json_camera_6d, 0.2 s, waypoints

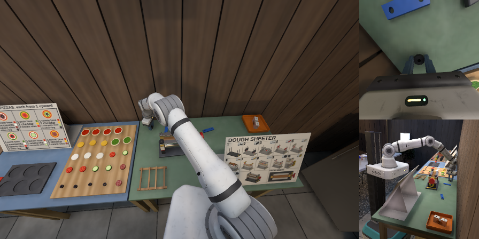R -207 54 999, 0 65 76, -29 72 -62, 27. Base. Camera 810, 0 -65 -76
{"arm": {"position": [-0.207, 0.054, 0.999], "rotation": [0.957, 0.219, -0.193, -0.292, 0.724, -0.625], "gripper": 0.027}, "base": [0.000, 0.000, 0.000]}

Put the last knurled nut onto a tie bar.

{"arm": {"position": [-0.207, 0.054, 0.999], "rotation": [0.957, 0.219, -0.193, -0.292, 0.724, -0.625], "gripper": 0.000}, "base": [0.000, 0.000, 0.000]}
